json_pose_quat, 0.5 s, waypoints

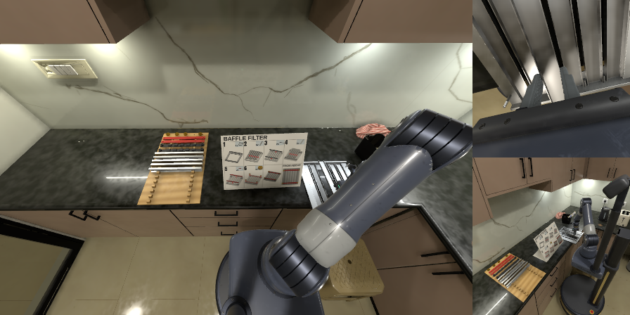R 345 -352 63, -1 0 -100, 2 -100 0, 31. Base. Head 0 52. Camera 16 152 787, 62 0 -78, 0 -100 0
{"arm": {"position": [0.345, -0.352, 0.063], "rotation": [0.002, -1.000, -0.012, 0.007], "gripper": 0.031}, "base": [0.000, 0.000, 0.000], "head": [0.000, 0.899]}

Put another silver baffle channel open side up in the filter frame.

{"arm": {"position": [0.345, -0.351, 0.028], "rotation": [0.001, -1.000, -0.012, 0.006], "gripper": 0.000}, "head": [-0.001, 0.898]}
